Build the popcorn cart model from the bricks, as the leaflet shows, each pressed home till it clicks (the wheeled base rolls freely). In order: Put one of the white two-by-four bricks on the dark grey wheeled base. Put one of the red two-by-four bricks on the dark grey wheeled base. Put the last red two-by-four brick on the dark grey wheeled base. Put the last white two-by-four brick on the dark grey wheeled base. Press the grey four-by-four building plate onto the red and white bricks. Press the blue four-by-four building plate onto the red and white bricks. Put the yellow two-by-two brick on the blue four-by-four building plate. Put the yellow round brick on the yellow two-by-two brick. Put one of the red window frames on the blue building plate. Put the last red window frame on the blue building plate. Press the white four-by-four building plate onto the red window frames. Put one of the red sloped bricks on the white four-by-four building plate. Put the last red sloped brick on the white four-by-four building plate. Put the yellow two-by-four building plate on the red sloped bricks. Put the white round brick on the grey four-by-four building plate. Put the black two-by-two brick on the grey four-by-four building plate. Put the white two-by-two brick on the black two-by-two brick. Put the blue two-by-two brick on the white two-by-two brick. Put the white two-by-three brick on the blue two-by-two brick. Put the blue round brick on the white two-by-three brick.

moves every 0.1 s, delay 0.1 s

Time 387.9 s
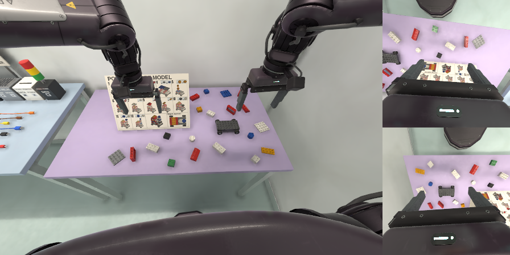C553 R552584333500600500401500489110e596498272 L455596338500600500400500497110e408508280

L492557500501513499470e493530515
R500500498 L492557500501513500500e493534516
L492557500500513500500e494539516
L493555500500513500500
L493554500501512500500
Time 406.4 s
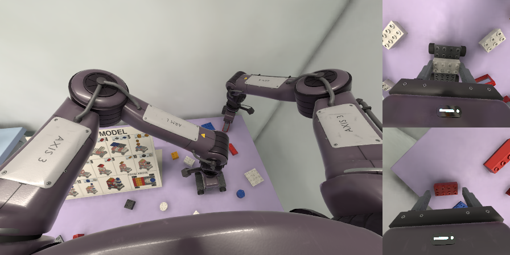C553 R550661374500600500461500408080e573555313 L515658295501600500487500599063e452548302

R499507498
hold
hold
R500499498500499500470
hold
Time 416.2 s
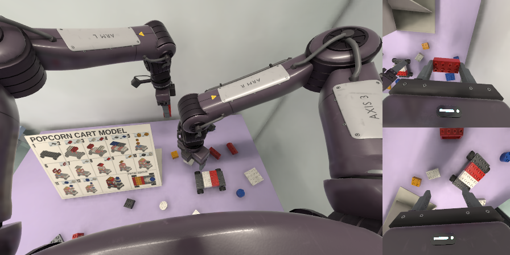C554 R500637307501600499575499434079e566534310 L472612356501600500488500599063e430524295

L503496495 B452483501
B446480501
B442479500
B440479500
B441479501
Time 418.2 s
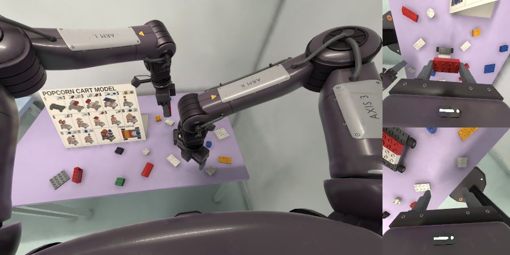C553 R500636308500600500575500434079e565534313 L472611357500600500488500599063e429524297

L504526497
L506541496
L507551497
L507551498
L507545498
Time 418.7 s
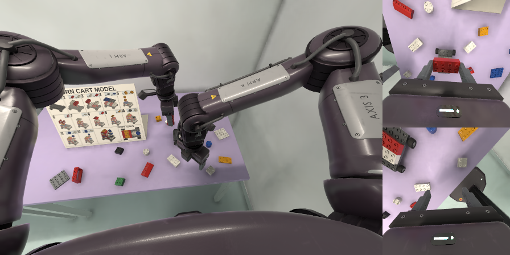C554 R500636308500600500575500434079e565534313 L474628356500600500488500599063e430534300

L504536497
L502527497e507517503
L501518498e506510502
L500511499
hold
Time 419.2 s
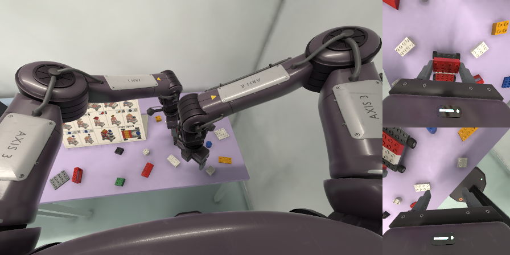C554 R500637308500600500575500434079e565534312 L477647355500600500488500599063e434545302

L500500499
hold
hold
L499507499
L499515500
L501515499
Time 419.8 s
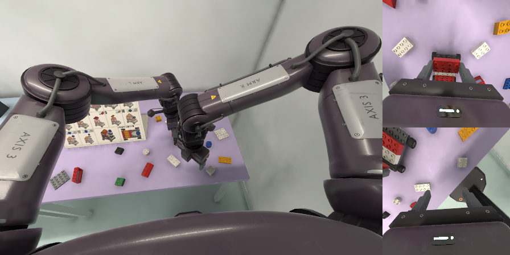C554 R500637308500600500575500434079e565534313 L476650356500600500488500599063e434546302

L502509499
L500504499
hold
hold
hold
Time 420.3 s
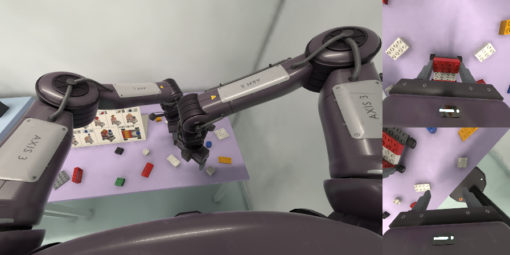C554 R500637308500600500575500434079e565534313 L477655356500600500488500599063e436550303

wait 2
L501501498
L501502498
L502503498
L502503499
L501505499
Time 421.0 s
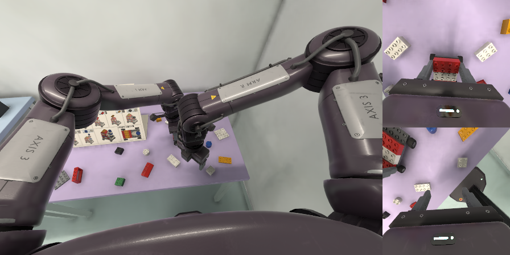C554 R500637308500600500575500434079e565534312 L478656356500600500488500599063e436550303

L500507498
L499510498
L499512498
L499512498499500500500
hold
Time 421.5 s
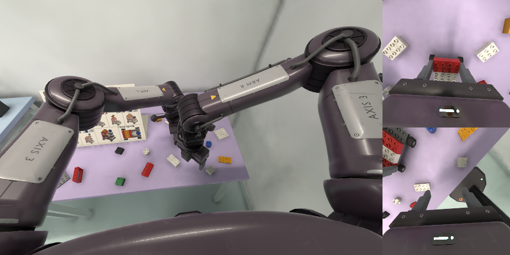C553 R500637309500600500575500434079e565535313 L478657357501600500488500599063e438552304

hold
L498505498
L498501498500500500512
L499500498
hold
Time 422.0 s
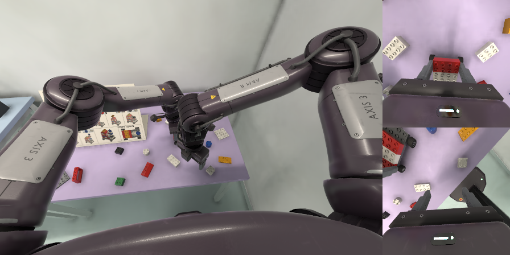C553 R500637309500600500575499434079e565534313 L478657356500600500488500599063e437552303

hold
hold
L500498498
hold
hold
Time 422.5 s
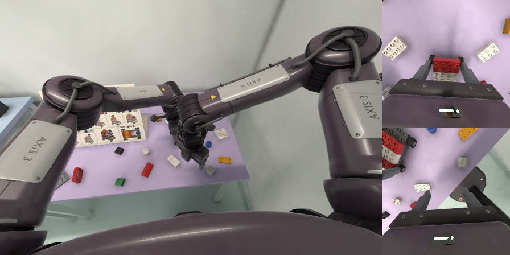C554 R500636308500600500575500434079e565534313 L478657356501600500488500599075e437552303

hold
L496488497
L489477494500498500505
L471478487500495500500e468481495
R499498499 L454487479500493500500e454485490
R496490500 L443494474499491500500e445491484
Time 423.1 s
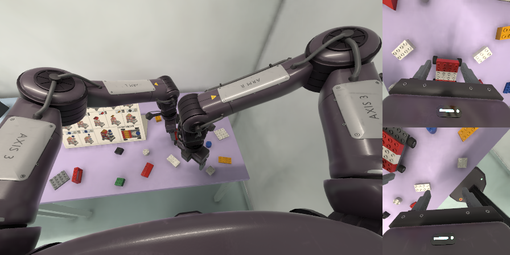C554 R499637308500600500575500434079e565534312 L472650353500600500485500599077e428546301

R491485503 L441499473499490499500e448493480
R480498509 L440502473500490500500
R469516515 L441502473500490500500
R465529517 L440502474499490500500
R466532518 L440501474499490500500e457506465
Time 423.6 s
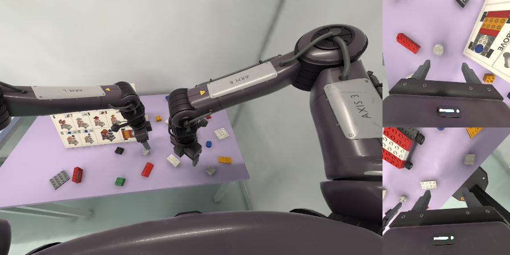C553 R491636313500600500575499434079e557535314 L440649339501600500467500594080e399541289

R471531515 L441501473500490501500
R478528511501500501500 L442502472500490501500e465508460
R487524506 L443501473500490500500e469511458
R495520503 L442500473499490500500
R499515501 L442501474499490501500
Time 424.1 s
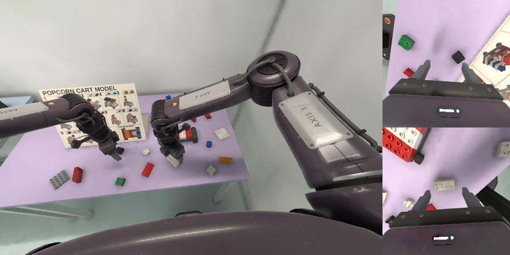C554 R478652320501600499575499434079e542546314 L408651325501600500449500586080e378545266

R501509500 L442502474500490501500e483510462
R501504500 L442501474500490500500
L441501473500490500500
L442501474500490501500
L444501474500491501500
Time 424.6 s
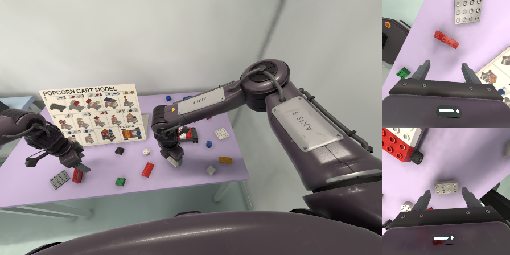C553 R477657321500600500575500434079e540549314 L375652311501600500434501575080e369550245

L450501477500492501500
L457503480500492501500
L470508486500494500500
L482514491500497500500
L492513496500499501500
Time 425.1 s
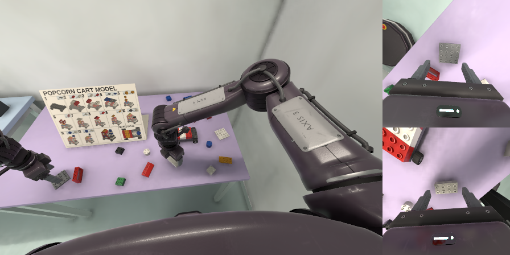C553 R477657321500600500575500434079e541549315 L349655300501600500423501564080e368552236

L499509498
L502504499
hold
hold
hold
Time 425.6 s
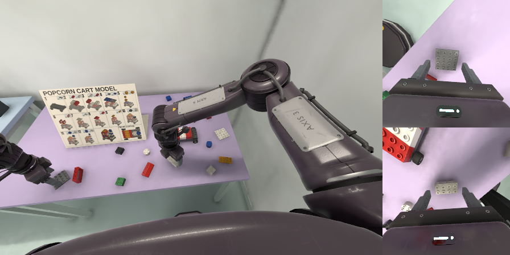C553 R477657321500600500575500434079e541549315 L347660299500600500423500564080e368553238

hold
R502500499
L502498500
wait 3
R501507500
R501516500
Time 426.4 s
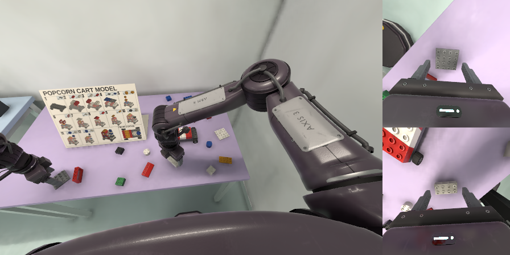C553 R477657321500600500575500434079e541549315 L347659300500600500423500564080e368553238

R502518500 L502499499
R501514499
R501508499
hold
hold
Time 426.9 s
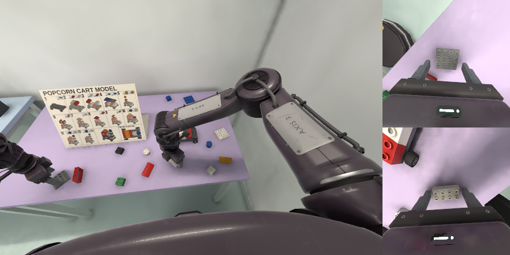C553 R478665321500600500575500434079e539554314 L348659300500600500423500564080e368553238

R501499499500500500470
hold
hold
hold
hold
hold
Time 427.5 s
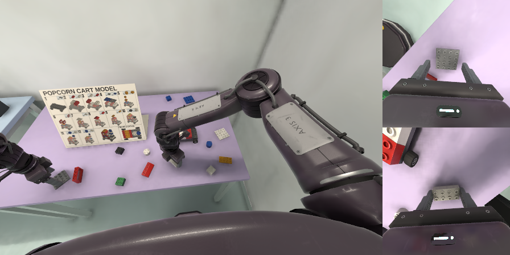C553 R478665321500600500575500434063e539555314 L348659300500600500423500564080e368553238

hold
hold
R501487500
R503474502500502500500e504482502
R510464512500508500500
R519461525500514500500
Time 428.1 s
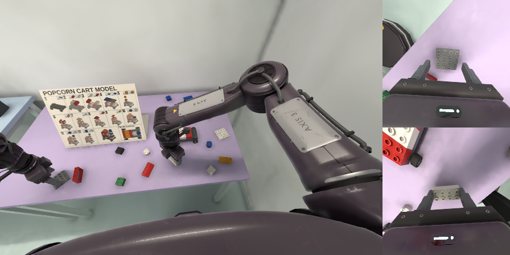C553 R478658322500600500573500432062e541551314 L348659300500600500423500564080e368553238

R527470537500520500500
R532481544500525500500
R534487547500526500500
R533489546500526500500
R530491541500523500500
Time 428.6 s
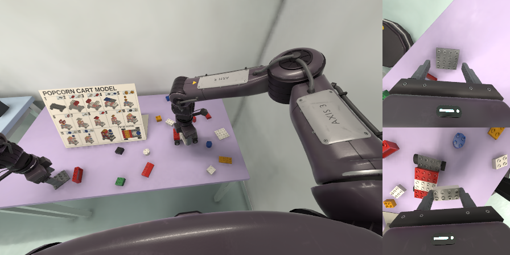C553 R494645345500600500539500408062e554544315 L348659300500600500423500564080e368553238

R525494534500519500500e502501500
R519503524500514500500e497504500
R511510514501508500500
R505512505
R502508501501501500500
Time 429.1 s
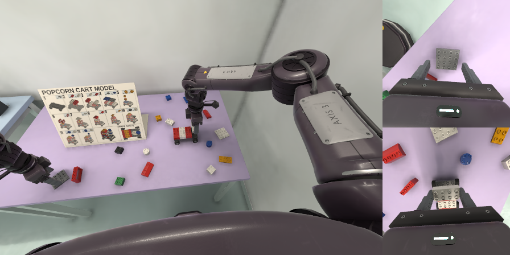C553 R503645359500600500512500401062e557545315 L347658299500600500423500564080e368552237

R502505499
hold
hold
hold
R501505499
R502511499
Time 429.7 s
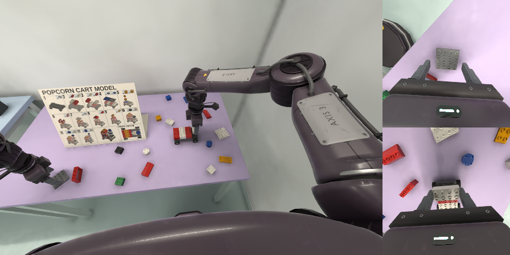C553 R504647359500600500512500401062e556547315 L347658299500600500423500564080e368552237

R501513499
R500511499
R499508498
R500504498
R501501499
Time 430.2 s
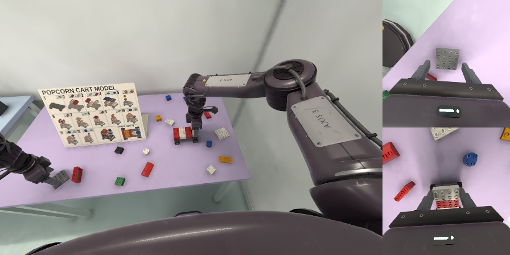C553 R503653359500600500512500401062e555550316 L347658299500600500423500564080e368552237

hold
hold
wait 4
R500501499
R499503498
R498504498
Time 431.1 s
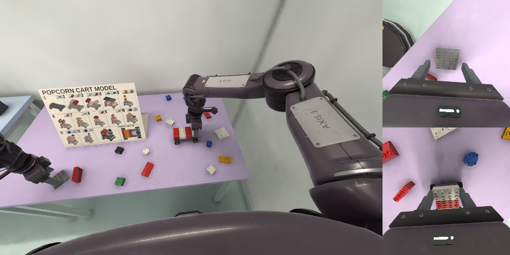C553 R503654359500600500512500401062e554551316 L347658299500600500423500564080e368552237

R499503499
R500504499
R501507499500500500500
R501511499
R502513499
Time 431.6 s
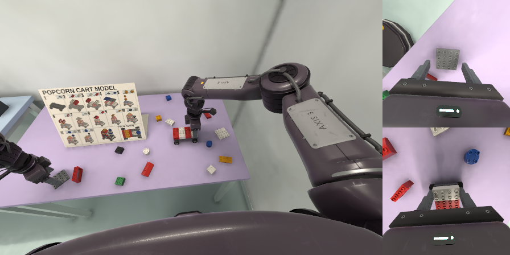C553 R502656359500600500512500401062e553552316 L347658300500600500423500564080e368552238

R502513499
hold
R503511499
hold
hold
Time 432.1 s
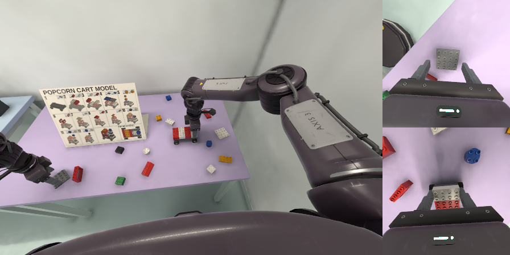C553 R502656360500600500512500401062e552553317 L347658300500600500423500564080e368553239

hold
hold
R503506499 L500507500
R503501499499500500512 L499514500
R502500499 L500516499
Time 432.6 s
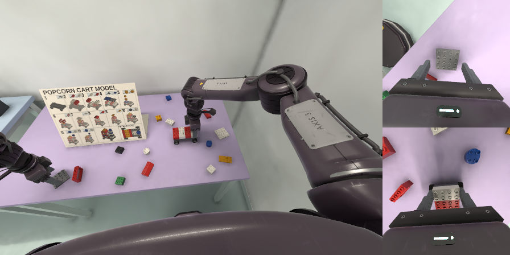C553 R502656360500600500512500401062e552553317 L347660300500600500423500564080e368553240

L500513498e502500510
hold
L501500499
L501499498
L501499498500500500470
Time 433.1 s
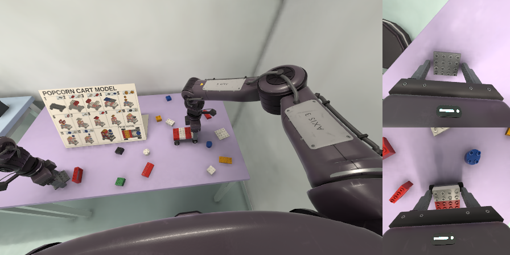C553 R502657359500600499512499401074e553553315 L347666299500600500423500564080e368554241

hold
hold
hold
hold
hold
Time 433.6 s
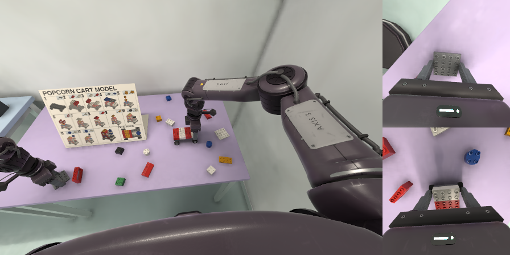C553 R502657359500600499512499401074e553553315 L347666299500600500423500564063e368554241

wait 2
R501489499 L502485500
R501478499 L505471501500501500500
R501474498 L517462503500505500500
R502476498 L532461506500509500500
R502482499 L547471512500513500500
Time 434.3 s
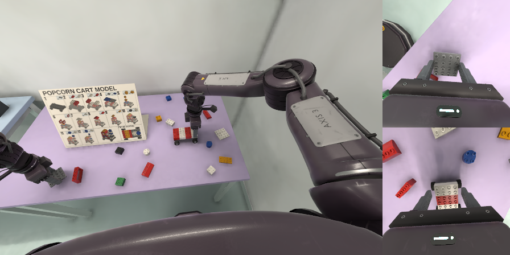C553 R502650359500600499512499401074e555549316 L350656300500600500425500566063e368552236

R501490499 L558484515499516500500
R501495500 L563491517499518500500
L564493516500518500500e505494525
L563493515500517499500e506493530
L563492515500517499500e509494536
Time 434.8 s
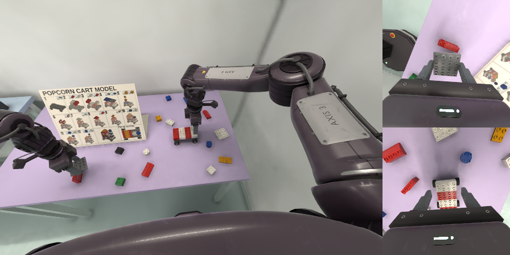C554 R502645359500600499512499401074e555546315 L380647308500600500448500585063e368550241

L562493515500518500500e512495540
L561493515500517500500e515494542
L555495513500515499500
L547497512500513499500
L534504508500510499500
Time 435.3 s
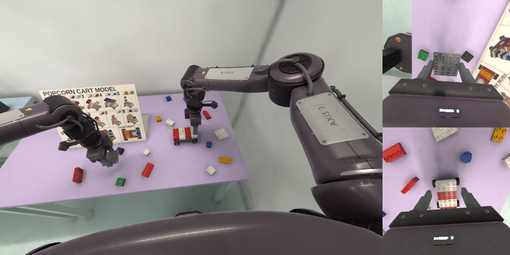C554 R502645359500600499512499401074e555547315 L412644316500600499477501597063e374547260

L521511504500506500500
L509512501
L503509499501501500500
L501505500
hold
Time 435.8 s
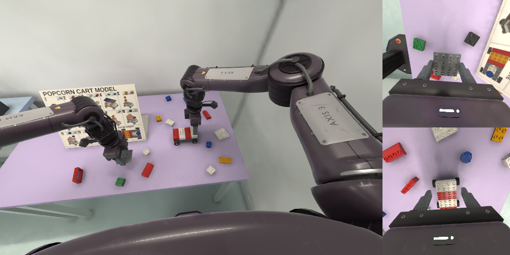C554 R502645359500600499512499401074e555547315 L422649319500600499487501599063e379549268

hold
R501500499
B501500500
B507499500
B517498499
B527498499
